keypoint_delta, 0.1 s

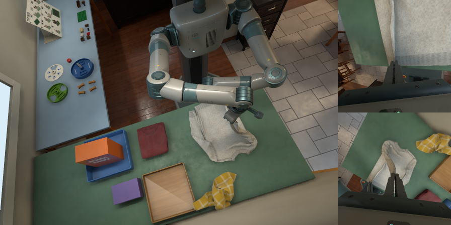R 178 932 322, 0 100 0, -73 0 -69, 5. L 178 1204 600, 39 91 12, -87 41 -27, 3. Base. Camera 1244, -15 91 38, 99 16 0

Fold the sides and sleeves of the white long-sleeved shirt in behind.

R483513496503500502496500496 L491507498505499502512493504 B500500500
